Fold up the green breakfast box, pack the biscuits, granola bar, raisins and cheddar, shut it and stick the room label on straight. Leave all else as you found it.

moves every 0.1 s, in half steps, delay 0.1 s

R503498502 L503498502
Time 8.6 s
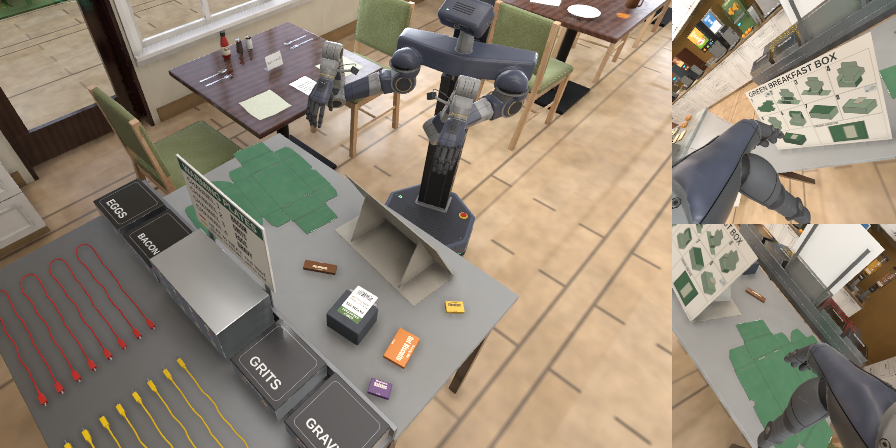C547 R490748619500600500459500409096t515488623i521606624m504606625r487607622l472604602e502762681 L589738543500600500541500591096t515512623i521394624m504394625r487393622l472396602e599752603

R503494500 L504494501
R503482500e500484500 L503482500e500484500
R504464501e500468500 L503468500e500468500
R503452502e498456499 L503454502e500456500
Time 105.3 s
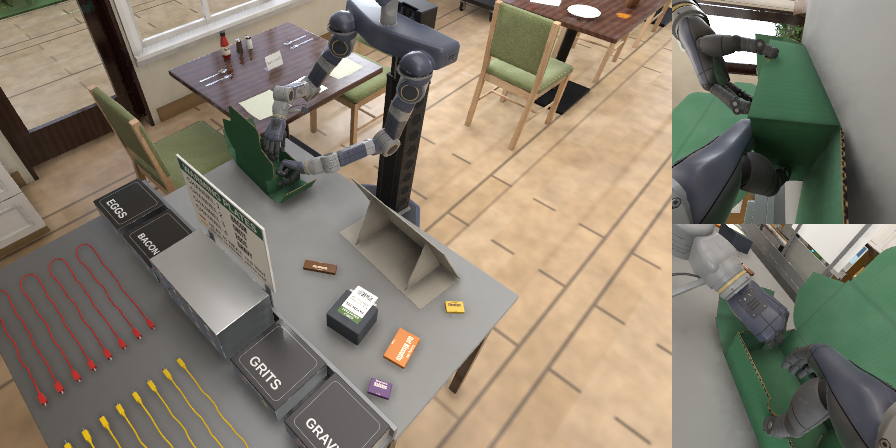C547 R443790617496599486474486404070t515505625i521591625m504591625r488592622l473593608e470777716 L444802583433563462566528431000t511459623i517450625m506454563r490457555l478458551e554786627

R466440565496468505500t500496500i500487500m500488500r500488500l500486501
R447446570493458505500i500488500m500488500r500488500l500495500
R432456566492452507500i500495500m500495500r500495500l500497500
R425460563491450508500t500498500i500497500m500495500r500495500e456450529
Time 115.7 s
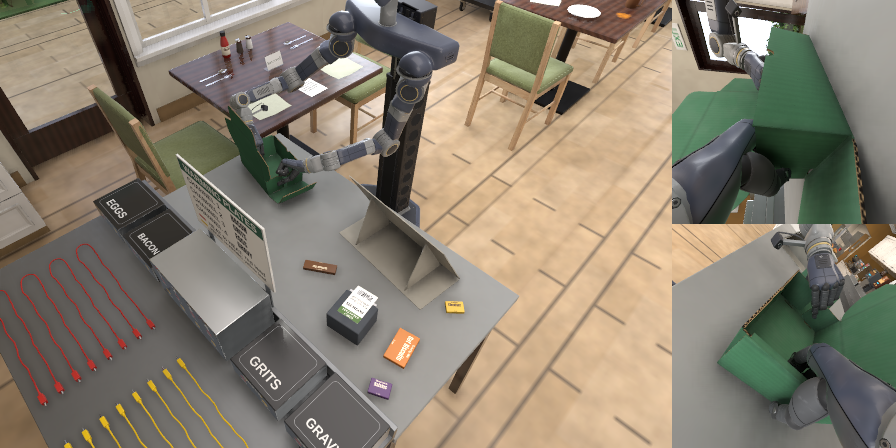C547 R415807632489599492555499417031t515525624i521571626m504571625r488568622l473568609e453763712 L444801583435565461567526431000t510460623i517450625m507455562r490457555l478458551e554786627

Rt503526491i499487496m501492498r500497499
R500498500498500499500t504534486i499481494m501490497r501495499
R500496500495500496500t503529488m500491497r500495499
R500496503491498495500t503528488i500483495m500490497l500497500 Lt510467483i507532481
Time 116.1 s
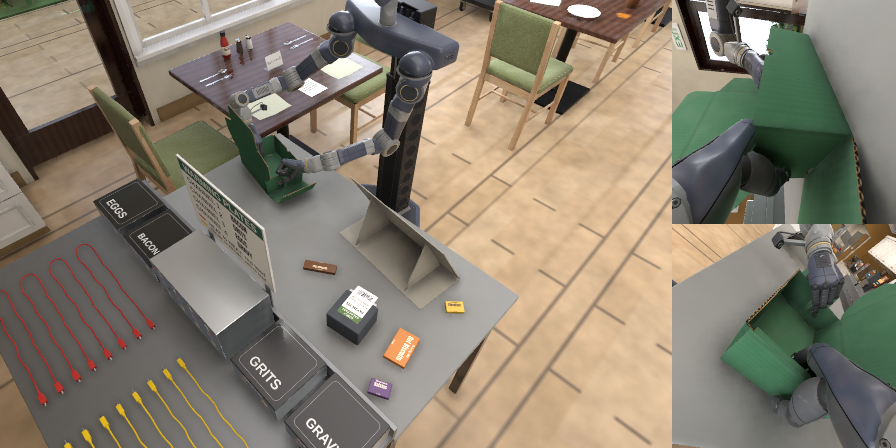C547 R414807633490599491555498417016t516535622i521566624m504566624r488566621l473568609e453763713 L444801583435565461567526431000t510460623i517450625m507455562r490457555l478458551e554786627

R500496503489498494500i500484495m500490497r500495499l500496500 L502500501500502500500
R502496501491498495500t502519491i499486495r500497500l500495500
Rt502520491i499485495m500493498
R503498500498500499500i499485495m500493498r500497499l500497500
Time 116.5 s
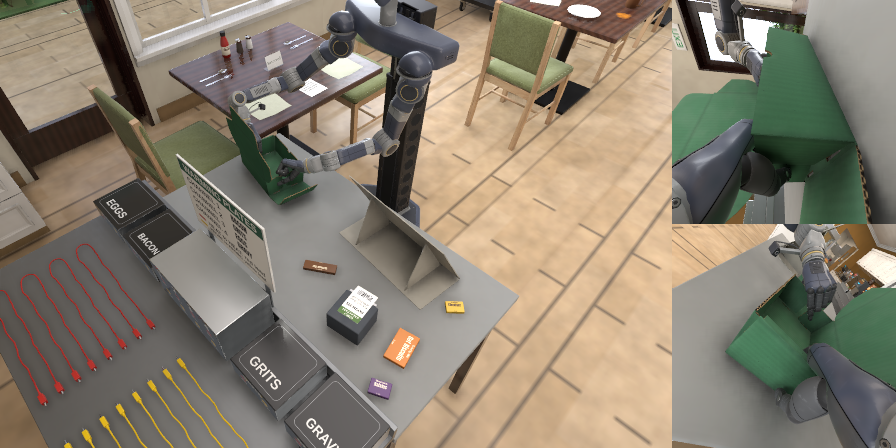C547 R414806633493599485556491418004t516542620i521561623m504561623r488562621l473564609e454764713 L444801583434565461567527431000t510460623i517450625m507455563r490457555l478458551e554786627

Rt502522490i500484495m501492498
Rm501491497r501497499
Rt502524489i499483494l500498500
hold
Ri499483493m500490496
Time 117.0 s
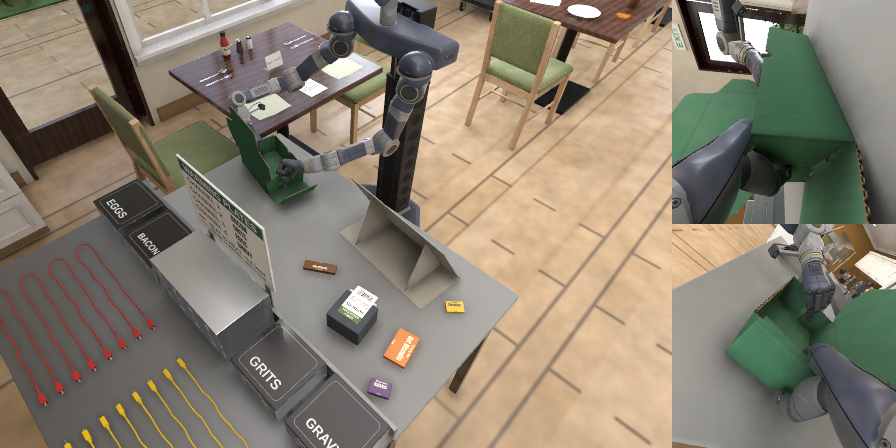C547 R414806633494599484556490418003t516541622i520559624m505560624r488561621l472562609e454764713 L444801583434565461567526431000t510460623i517450625m507455563r490457555l478458551e554786627

hold
R501500498502500501500l501497499
R501502498505500504500
R503506500506502505500
R503506500508502506500
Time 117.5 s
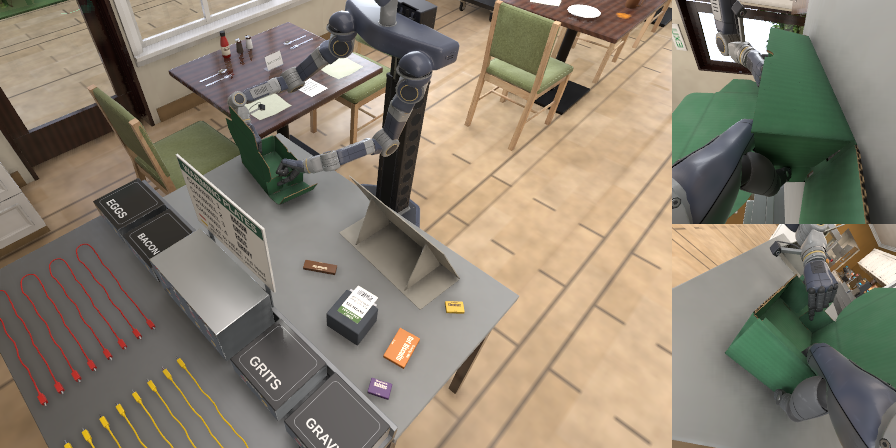C547 R413807633492599487557493418003t515541622i520559624m504559624r488561621l473560609e454763713 L444801583434565461567526431000t510460623i517450625m507455563r490457555l478458551e554786627

R503506500506500505500
hold
R502504501i500484494m500490495l501500500
R502500501
R500498503 L500500503
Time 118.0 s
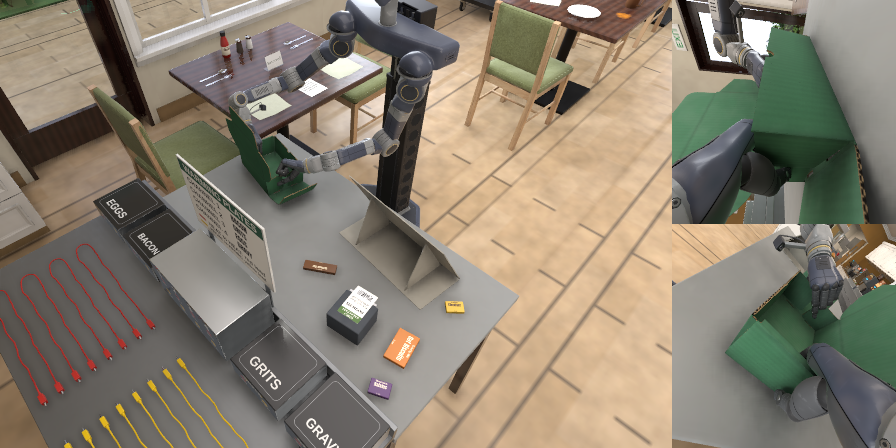C547 R414807633490599489557497418003t516541622i521559624m504559624r488560620l473560609e453763712 L444801583434565461567527431000t510460623i517450625m507455563r490457555l478458551e554786627

R496498505 L499500507
R491498511500498500500 L497500513500498500500
R486498514500496500500 L495500519500496500500
R482498516500496500500 L494500523499496502500
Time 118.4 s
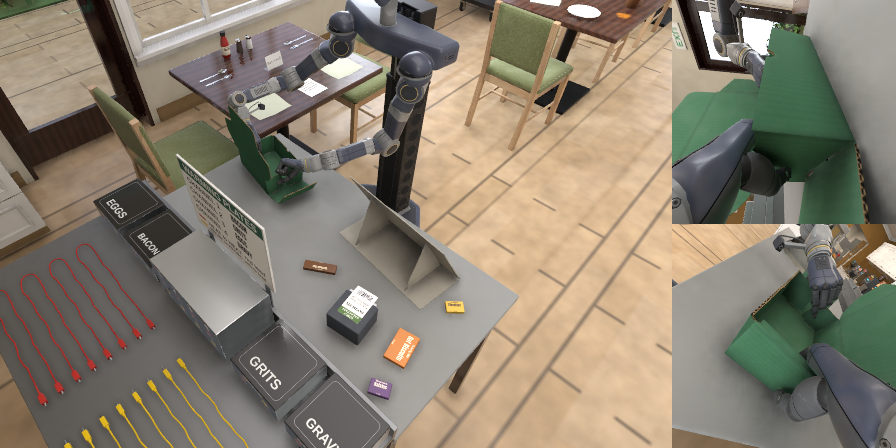C547 R411807635490599490558497418003t516540622i522559625m503559624r488560620l474560609e452762712 L443801585435565461568527432000t510460623i517450625m507455563r490457555l478458551e555786628

R481498518500494500500 L496500525499496502500
R485498516 L497500520
R488498511502498501500 L499500514498498499500
R495496506502498501500t500513495i499493497m501495497r500499500 L501500508
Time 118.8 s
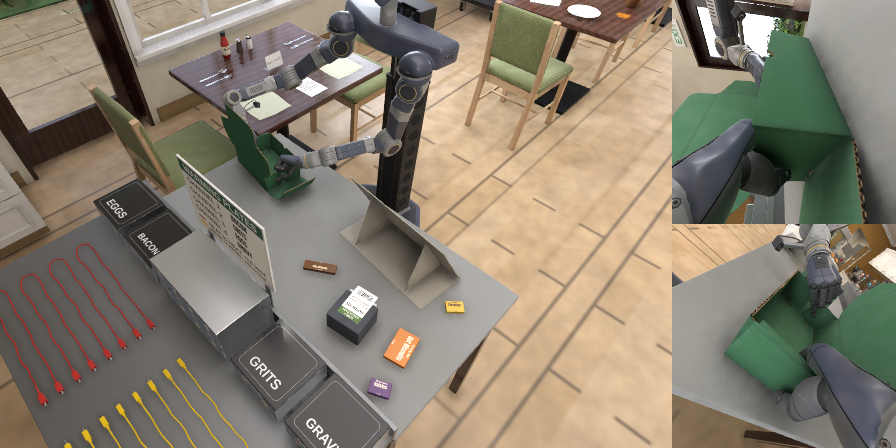C547 R408807638491599489560497420003t515540622i522559625m503559624r488560620l474560609e451760712 L442801589436565459569527433000t510460623i517450625m507455563r490457555l478458551e557787628

R499494502t501500500i499500500m500499500r500499500
Rt500499500i500502500m500501500r500502500l500502500
R503496500t500498500i501503500m500503500r500503500l500503500
R503496500t500497500i501504500m500504500r500505500l500505500
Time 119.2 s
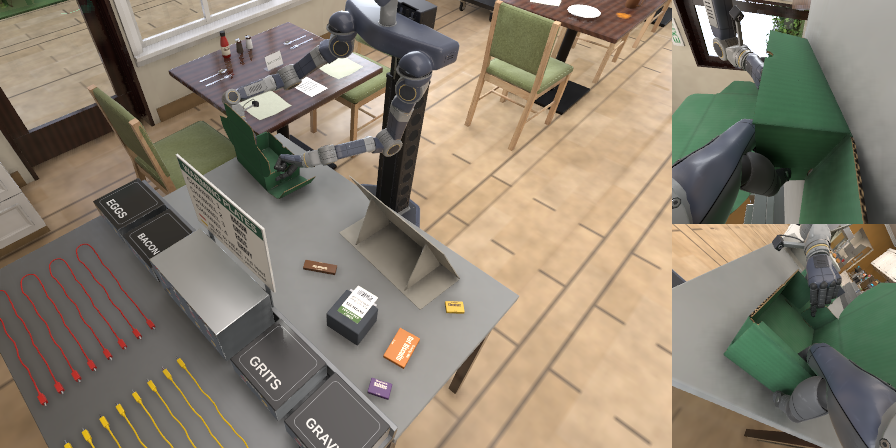C547 R407807638491599490561497421008t516538623i522561625m503561625r488561621l474561609e450760712 L442801590436565458570526433000t510460623i517450625m507455563r490457555l478458551e557787628

Rt500490500i500508500m500508500r500508500l500508500
Rt500488501r500507501l499508500
Ri499505500l499506500
Rm501502501r499502501
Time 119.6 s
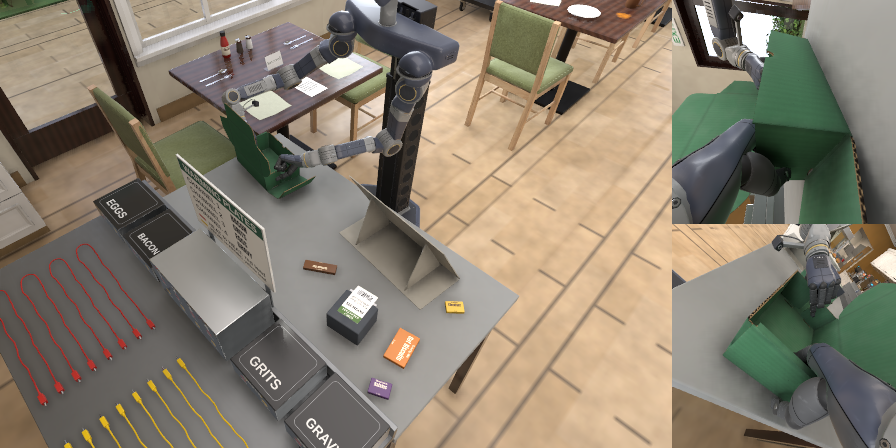C547 R407806638491599490561498421028t515526624i522569625m503569625r488570621l473571609e450760712 L442801590436565458570526433000t510460623i517450625m507455563r490457555l478458551e557787628

Rt500498501
Rl500501500
Rt500499500
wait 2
R504496501
hold
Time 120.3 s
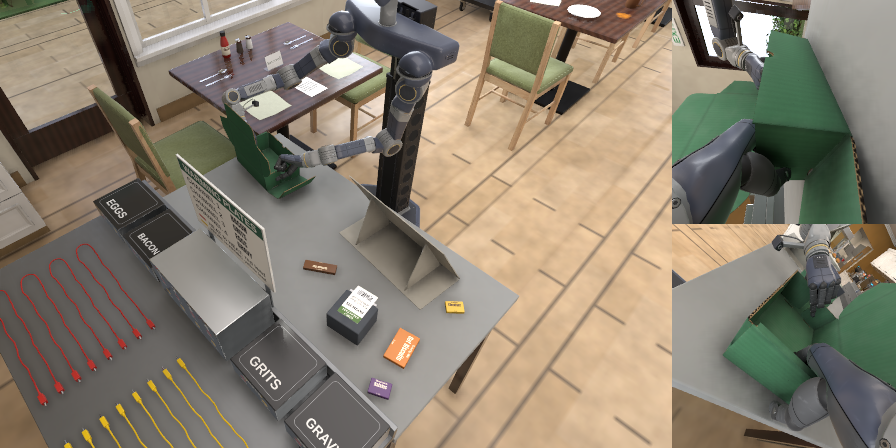C547 R407806638491599490561498421031t515524624i521570625m504570626r487570622l473572609e450760712 L442801590436565458570526433000t510460623i517450625m507455563r490457555l478458551e557787628

R503498500
hold
R503498500498502503500t500499500i500501500m500501499r500501500l500501500
R511496506488508518500e531528538
R518492509477514533500t500501500m499500500r500500499l500500501e567554561
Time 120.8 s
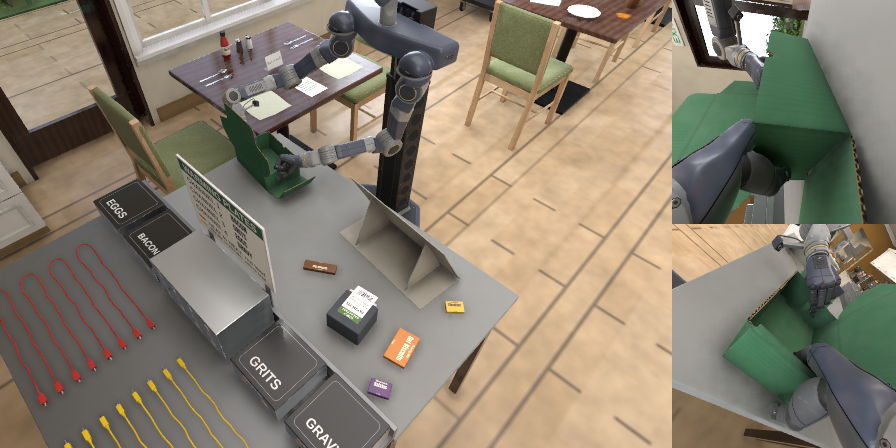C547 R407806638490599489560497420031t515523624i521570625m504570625r487571622l473573609e451760712 L442801590436565459570526433000t510460623i517450625m507455563r490457555l478458551e557787628

R512486502469510542500t500501500i500500501m500500501r500499500e577560548
R498486493467504545500t500503500i500497500m500497500r500497500l500497500e571552526
R489490488467500545500t500506499m500499499
R487494487468500544500t500502500i500497500m500497500r500497500
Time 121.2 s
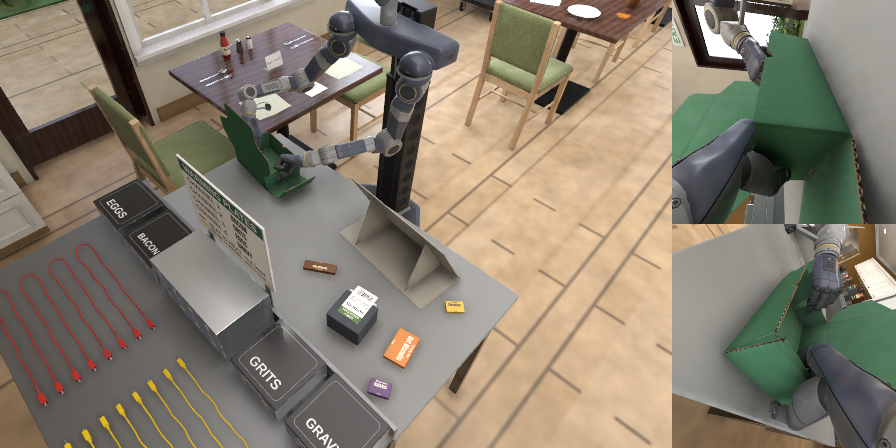C547 R408804638461588471555497417030t515524624i521570626m504570625r487570622l473572610e466772723 L442801590436565458570526433000t510460623i517450625m507455563r490457555l478458551e557787628

R489502491471502536500t500505499i499497500m500498500r500499500l500499500
R494510495477502525500t500499500i500499500 Lt508475489i505525487
R498518499489502514500t500505499i500497499 L501500498501498498500t503491497i502509496
R502528501496500505500t500498501i500501500 L498502499t500501500i500499500
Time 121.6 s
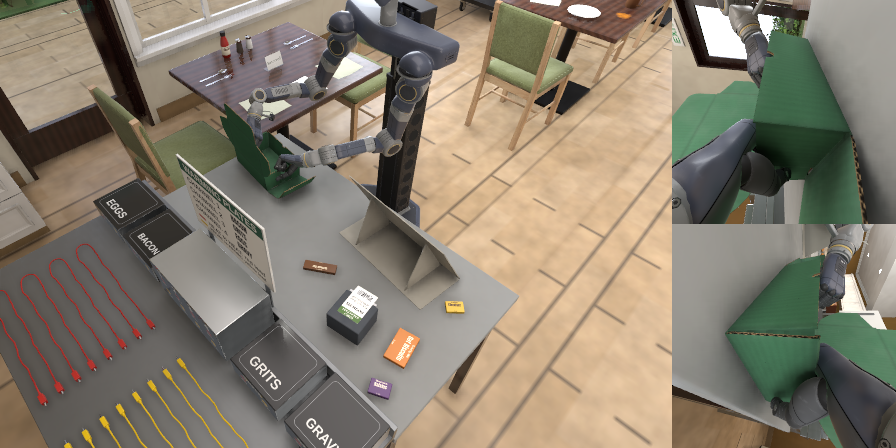C547 R404802635440566455556493417023t515529623i521566625m504567625r487567622l473570609e479780722 L442801590436565459570526433000t510460623i517450625m507455563r490457555l478458551e557787628

L497502500501500498500t500502500i499498500
Lt500503500i499497500
R500524500 L497496500503500492500t501504500i500496500
R500520500 L496488499508500486500t503512500i498485499m500501505r500502504l500502504e462488516
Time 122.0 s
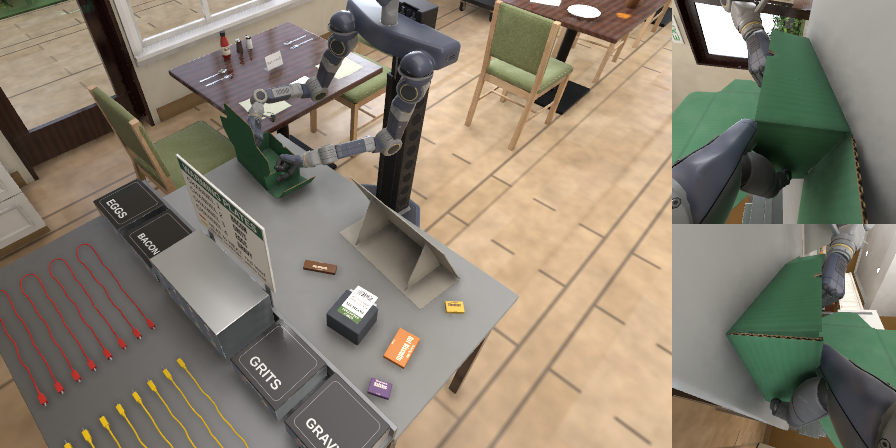C547 R404803636441567455555493417024t515528624i521567625m504567625r487568622l473570609e479780721 L442801590437566459570527434000t509463623i517448625m507455562r490457555l478458551e556787629

L496464499512500484500t504511501i498485500m500502508r500501503l500501503e447482519
L500440497514502483500t504507501i499489500m500501504r500502506l501502506e438476514
L513420493513506477500m500502504e421468506
L530408488514512473500m500501504l500500503e407458495
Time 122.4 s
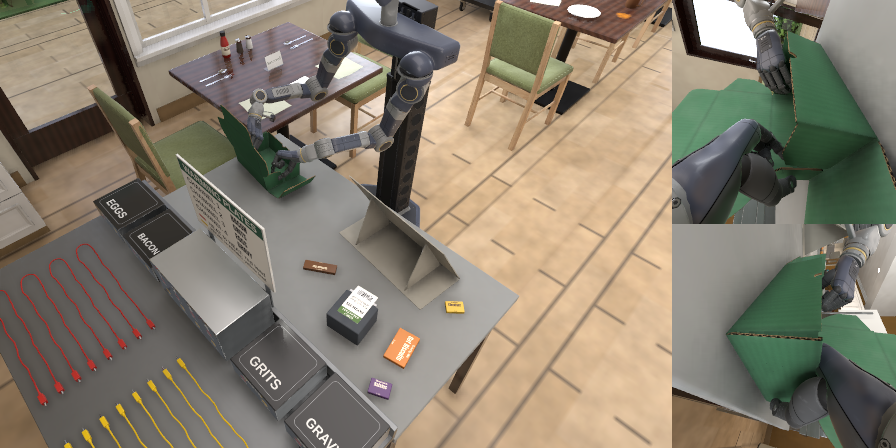C547 R404803636441567456555493417025t515527624i521567625m504567625r487568622l473570609e479780721 L442794590444575465573524436014t513474624i515433625m507456569r490459560l478460555e546783632

L551412481512518472500r500500502l500500502e408454481
L560422479510522472500r500500502
L556436481508520473500m500499502r500500502
L545450485506516479500r500500502l501500501
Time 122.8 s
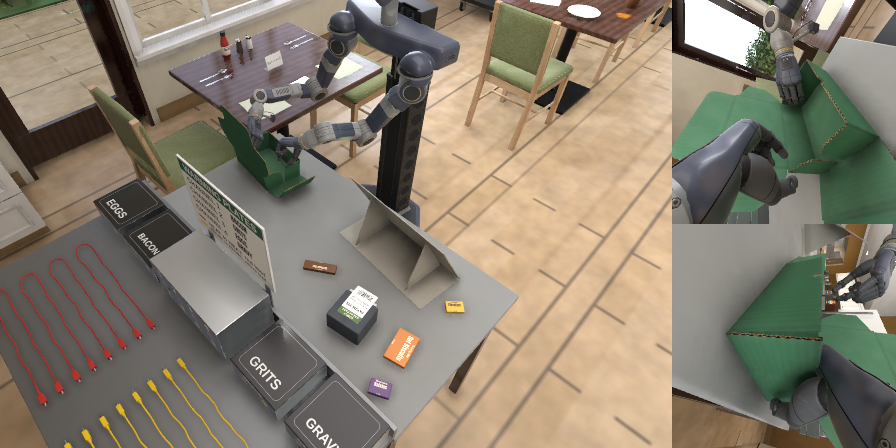C547 R404803636441567456555493417025t515527624i521567625m504567625r487568622l473570609e479780721 L452776587457588478568516429014t514474624i515432625m507458573r490460564l478461558e528774628

L526472493504510488500r500500502
L508490499
R500520500 L499498502500502497500
hold
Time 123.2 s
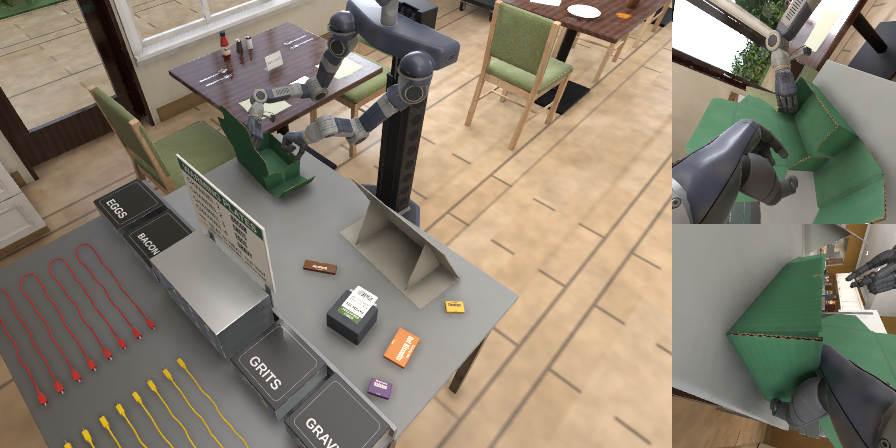C547 R404803636441567456555493417025t515527624i521567625m504567625r487568622l473570609e479780721 L459770585464592484564512424015t514474624i515432625m507457574r490460566l479461559e521769623

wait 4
L499500502
hold
L499500502
hold
hold
Lt500501500i500498501m499500501
Lt500509502i500490502m499501510r500500503l500501501
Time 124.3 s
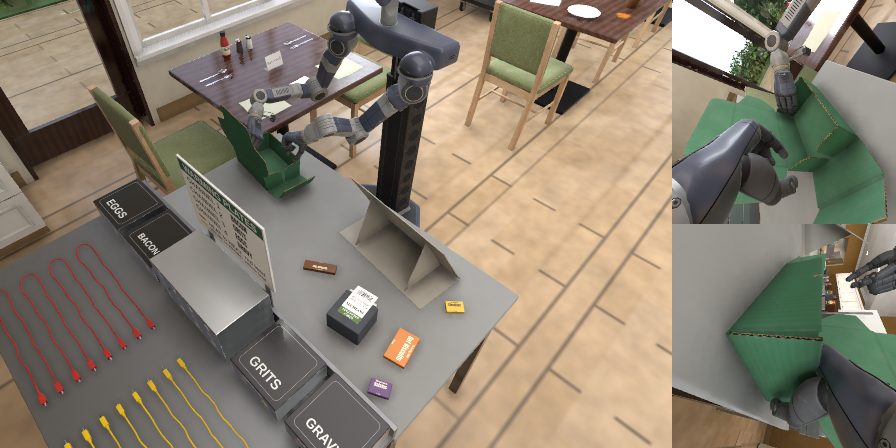C547 R404803636441567455555493417025t515527624i521567625m504567625r487568622l473570609e479780721 L459770585465592484564511424015t514474624i515432625m507457574r490460566l479461559e520769623

Lt500522502i501480502m498488533r499499525l501502514
Lt501530500i503470499m498458547r496474550l499491538
Lt501528497i505475497m498445538r496448550l493459546
Li505484497m500456516r498438527l492436526
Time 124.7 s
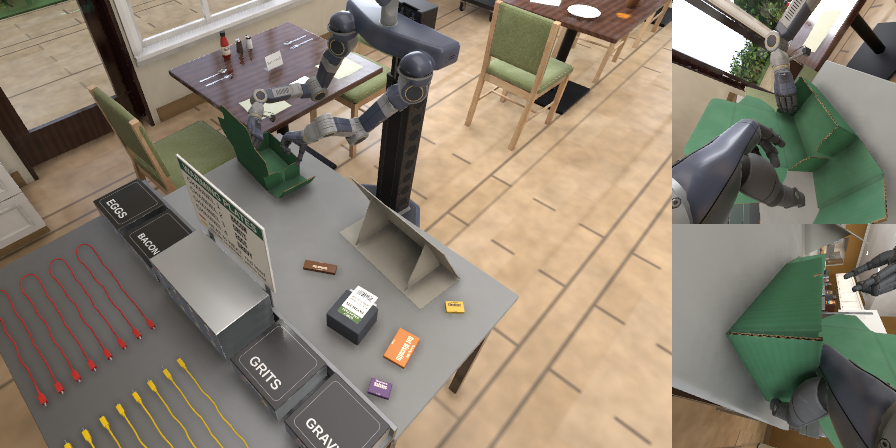C547 R404803636441567455555493417025t515527624i521567625m504567625r487568622l473570609e479780721 L459770585465592484564511424066t515500626i517404627m504432619r488448608l479459589e520769623

Lm500477501r501465507l492447504
Lt500503499m500488499r501483498l499474494
Lr500492498l501491496
L504502495503494500500t500492501i500512501m500511500r500504498l502507503
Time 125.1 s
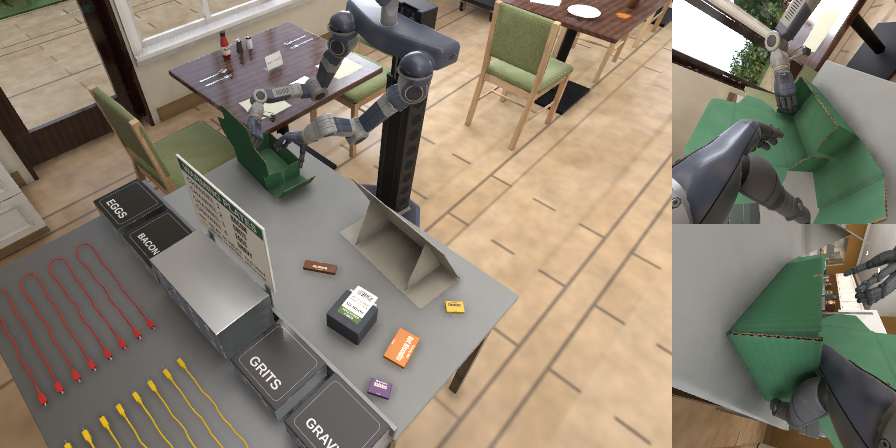C547 R404803636441567455555493417025t515527624i521567625m504567625r487568622l473570609e479780721 L459770585465592484564511424096t515512623i521394624m504396625r487398623l471398604e520769623

L512504489510482500500t500484501i500516501m500512500r500511499
L521508481514472501500t500485501i500513500m500511500r500512500l500510505
L528512474518462499500t500489500m500505500l500506502e514510514
L533512468521456499500i500505500m500505500r500506500e515510517
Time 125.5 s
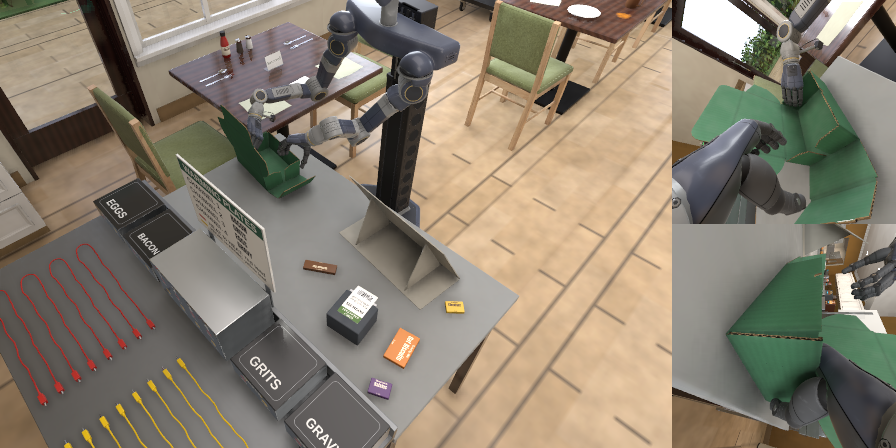C547 R404803636441567455555493417025t515527624i521567625m504567625r487568622l473570609e479780721 L462771582467593486575517436072t515497624i521410625m504408625r487408621l473409609e522770624

L535514466523454500500m500505500r500505500e516510515
L535514466523454500500t500497500m500501500
L535514466522454497500t500491500i500504500m500501500
L535514466522454497500t499500500i499500500m500501500
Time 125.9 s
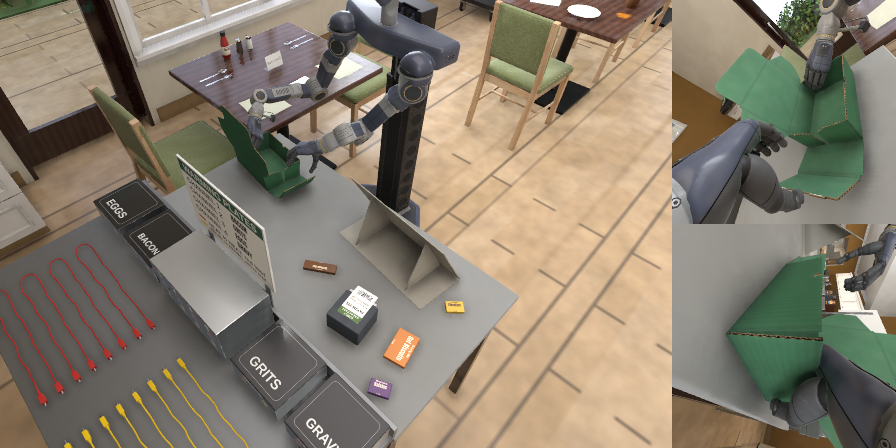C547 R404803636440567455555493417025t515527624i521567625m504567625r487568622l473570609e479780721 L470774575471595492592525469063t515492624i521414625m504412625r487413622l473412609e526773627

L536514467523452500500t500503500i500499500m500502500
L535516469523454500500e511504519
L533522468523454500500t500502500e508500516
L527540473520462501500e519508518
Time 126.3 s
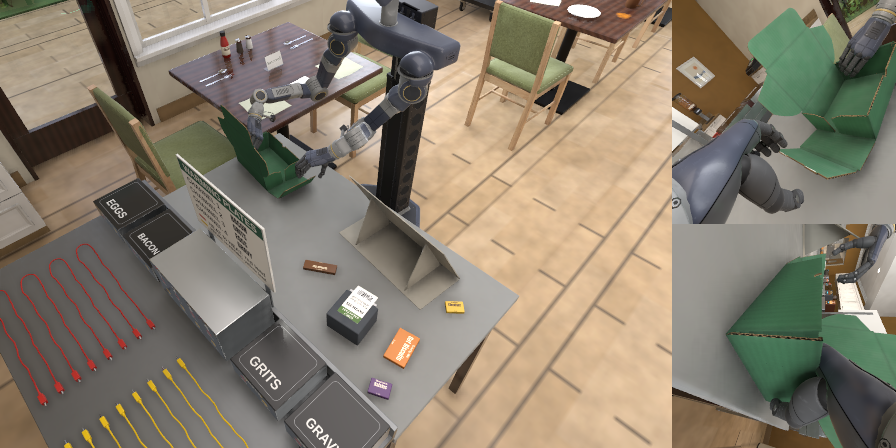C547 R404803636440567455555493417025t515527624i521567625m504567625r487568622l473570609e479780721 L479778567472596500595527512063t515492624i521414625m504414625r487413622l473412609e529774631

L517566485514476501500e537520521
L508574493510486503500e542520521
L504564498508492503500
L495540506503504502500
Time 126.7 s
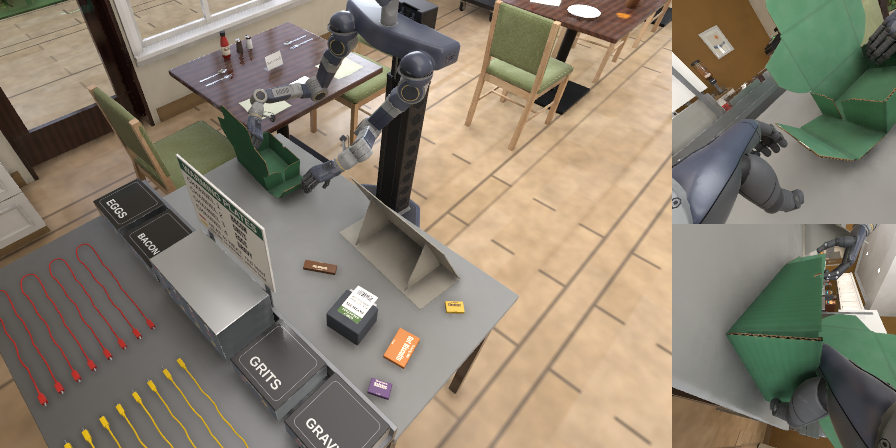C547 R404803636440567455555493417025t515527624i521567625m504567625r487568622l473570609e479780721 L481791565470595505592527527063t515492624i521414625m504414625r487413622l473412609e535777635

L482512516499522504500
L471492523494540508500
L468482521488554511500
L464476520486562512500e459486449
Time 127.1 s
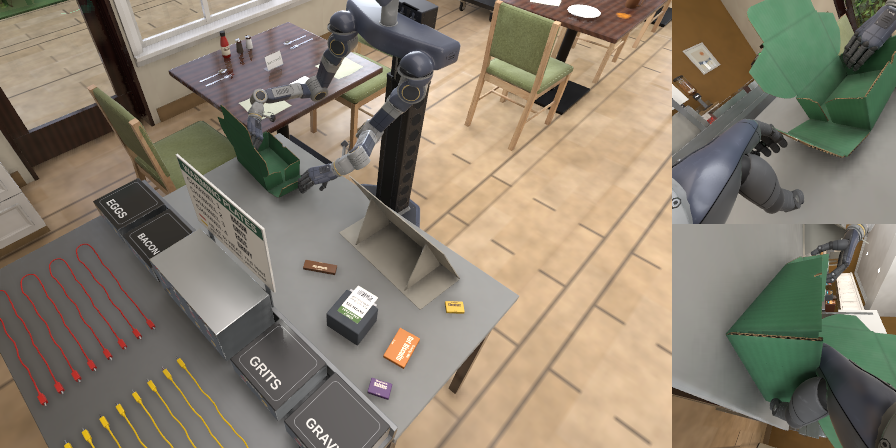C547 R404803636440567455555493417025t515527624i521567625m504567625r487568622l473570609e479780721 L477793569468594510595532507063t515492624i521414625m504414625r487413622l473412609e537779632

L461472520483564512500e450476447
L456470524480564512500e453472450
L452468528480564512500e456470452
L448470533481560511500
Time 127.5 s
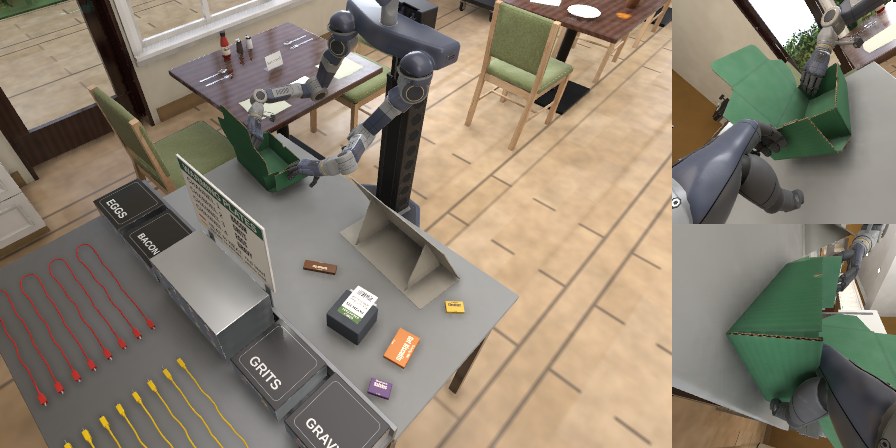C547 R404803636440567455555493417025t515527624i521567625m504567625r487568622l473570609e480780721 L466786574465593514579537452063t515492624i521415625m504414625r487413622l473412609e525773619

L447478537484554510500
L451488543490540510500
L455500546498524512500
L467504538504512508500i500498501
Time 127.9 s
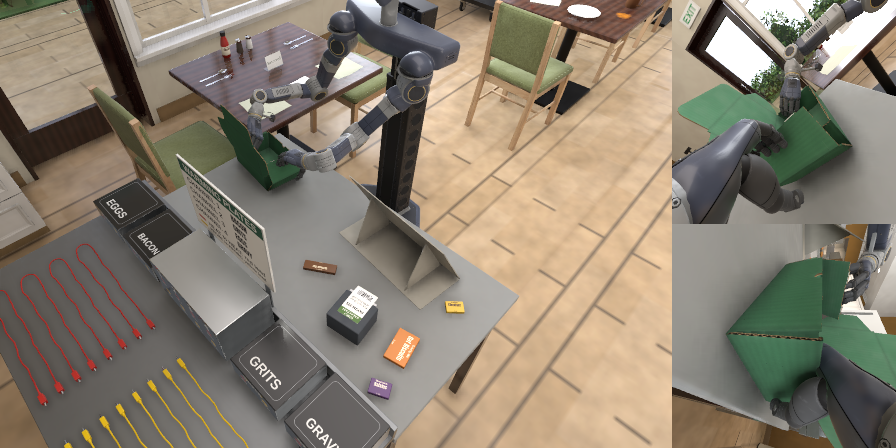C547 R404803636441567455555493417025t515527624i521567625m504567625r487568622l473570609e480780721 L456783583462591518558538428062t515492624i521416625m504414625r487413622l473412609e520769615

L485504519i500497501
L493502505502500501500
Li500498500
L500500500
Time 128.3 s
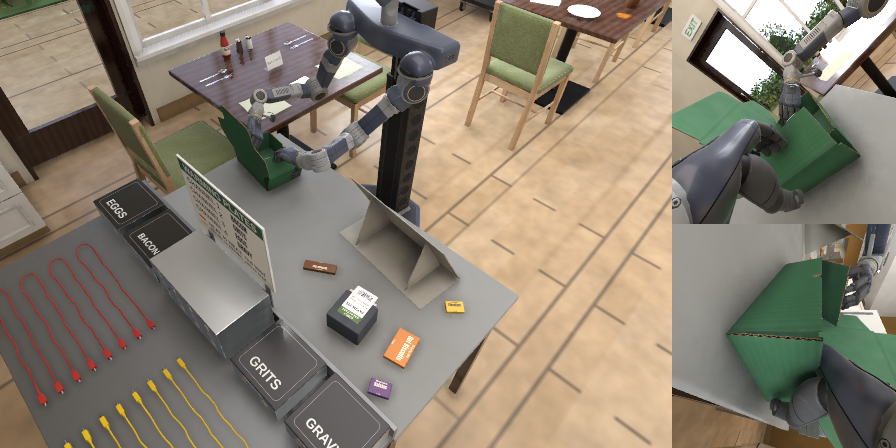C547 R404803636440567455555493417025t515527624i521567625m504567625r487568622l473570609e480780721 L454783585461590520556540427063t515492624i521414626m504414625r487413622l473412609e520769616

Li500499499
hold
hold
L489516514505502504500
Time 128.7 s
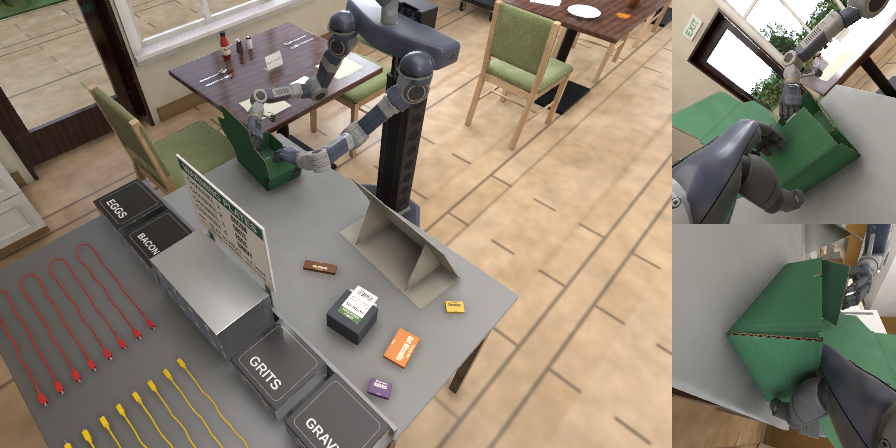C547 R404803636440567455555493417025t515527624i521567625m504567625r487568622l473570609e480780721 L454783585461590520556540427063t515492624i521414625m504414625r487413622l473412609e520769616

L479532527508502506500
L479542527508502506500e508508516
L483540522506502505500
L483528525
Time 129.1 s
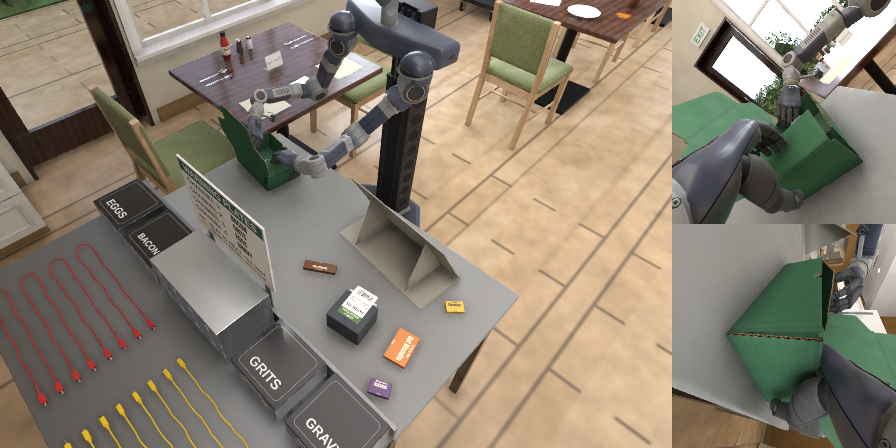C547 R404803636440567455555493417025t515527624i521567625m504567625r487568622l473570609e480780721 L450789590458587525553546429064t515492624i521412625m504414625r487413622l473412609e521770618

L479516529498498499500i500502500
L478508531494498495500
L479506529487498490500t500496500i500501500r500504500l500503500
L487512523475494483500t500492500i500505501m500502500r500506500l500505500
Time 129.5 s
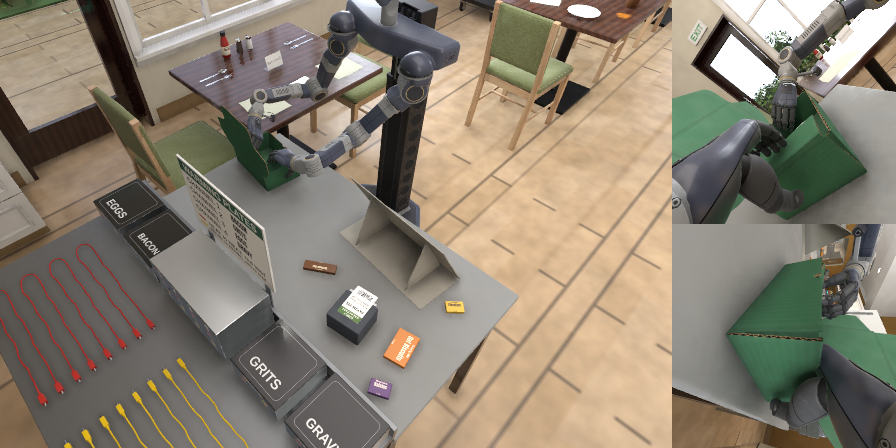C547 R404803636440567455555493417025t515527624i521567625m504567625r487568622l473570609e480780721 L445793596460589522555542428063t515492624i521413625m504414625r487414622l473413609e522771622

L493518515467492477500
L498514509477494484500t500494500i500505500m500503500r500505500l499504500
Lt501495500i500504500m500504500r500504500l500504500
Lt501494500i500504500m500504500r500504500
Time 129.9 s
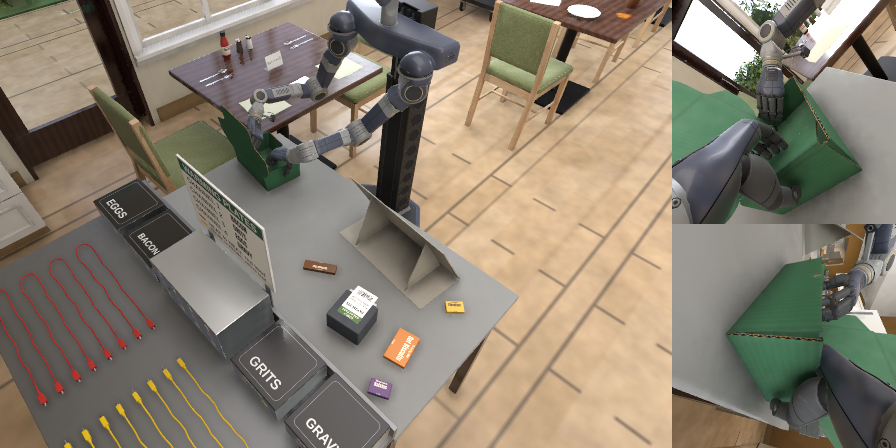C547 R404803636440567456555493417025t515527624i521567625m504567625r487568622l473570609e480780721 L445795598470595506562524425053t514486625i521418625m504417625r487421622l472419609e524772625

Lt501496500r500503500l500503500
Lt501497500
Lt501499500i500502500
L499504502495498496500t501494499i500504499m500501499r500501500
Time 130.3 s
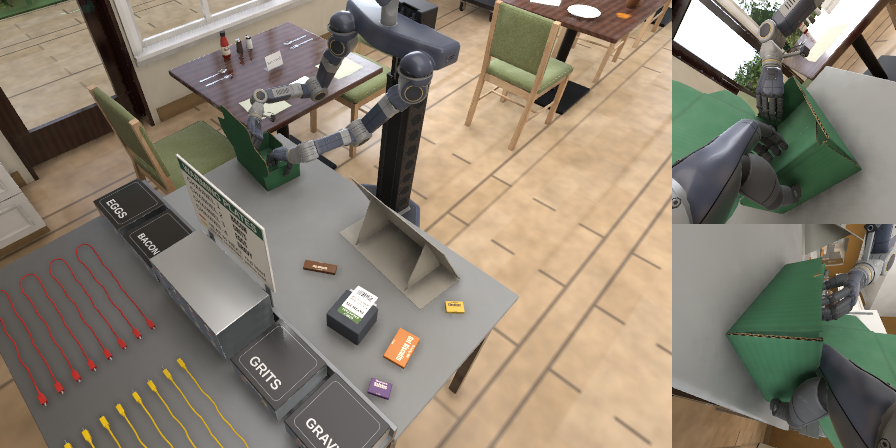C547 R404803636440567455555493417025t515527624i521567625m504567625r487568622l473570609e479780721 L445795598470595506561524425051t514485625i521419626m504420625r487424622l472422609e524772625

L501512498484496488500
L504522495478494483500t501493499i500505500m500503500r500502500l500502500e501500508
L505528494481494485500i500505500r500502500l500503500
L503530492487498490500t501496500i500505500m500503500r500503500l500503500
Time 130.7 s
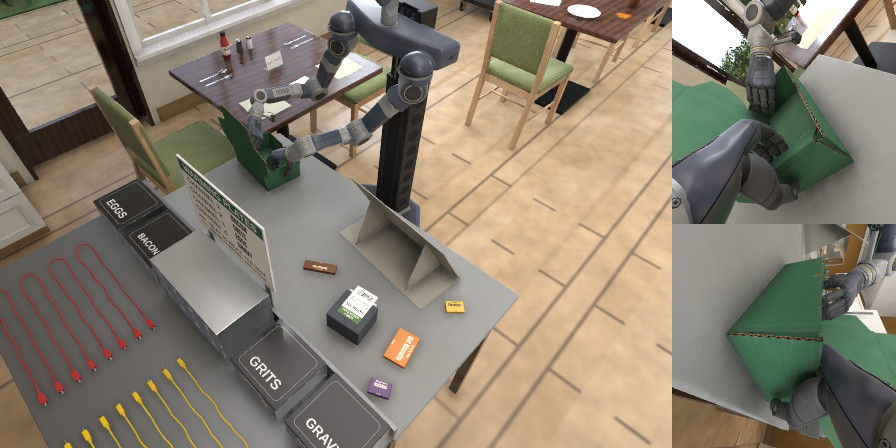C547 R404803636440567456555493417025t515527624i521567625m504567625r487568622l473570609e480780721 L446798597478597494565510425043t515480624i520422625m504422625r487425622l472423609e524772626

L499530494492502491500t500496500i500504500m500503500r500503500l500503500
L495526496495502491500t500496500i500504500m500503500r500503500l500503500
L497522498498500493500i500504500m500503500r500501500l500503500
L501518496t500497500i500505500m500503500r500501500l500503500
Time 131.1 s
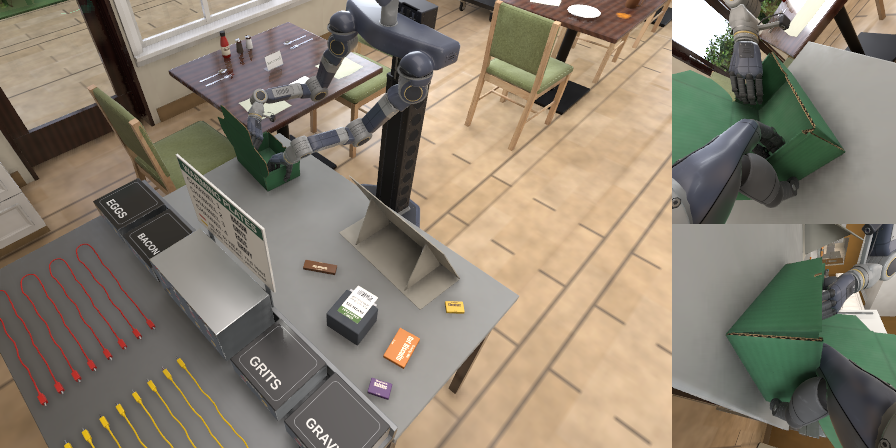C547 R404803636440567456555493417025t515527624i521567625m504567625r487568622l473570609e479780721 L446804596485598489565502424036t515476624i520425625m504425625r487428622l472427609e524772625

L502514494t500495499m500503500r500501500
L505510494501500498500t500494499i500505499m500503500r500502500l500502500
L505506494t500494499i500506499m500504500l500502500
L505504494t501494499i500507499m500505500r500503499l500502500
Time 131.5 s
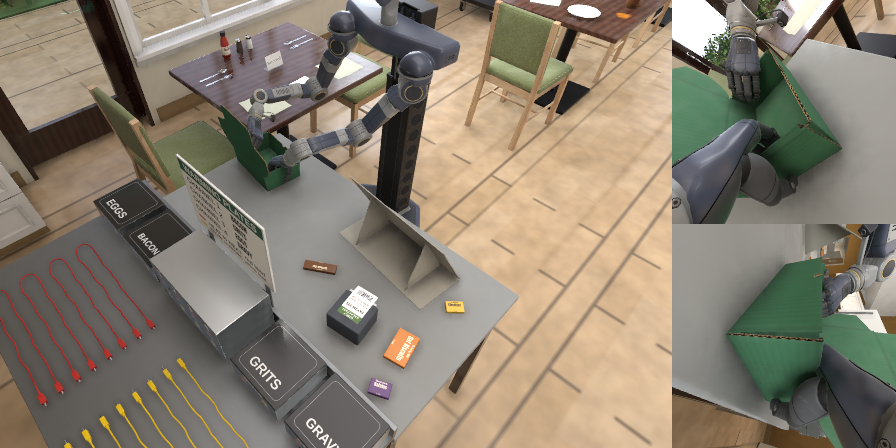C547 R404803636440567456555493417025t515527624i521567625m504567625r487568622l473570609e480780721 L446806595486598490565502424029t515472623i520428625m504427625r487428622l472430609e524772624

Lt501494499i500507499m500505499r500503499
L504502495502500501500t501493499i500508499m500506499r500503499l500502500
L505502494505500504500t501492498i500509498
L505500491508500506500t501491497i500510498m500506498l500502500
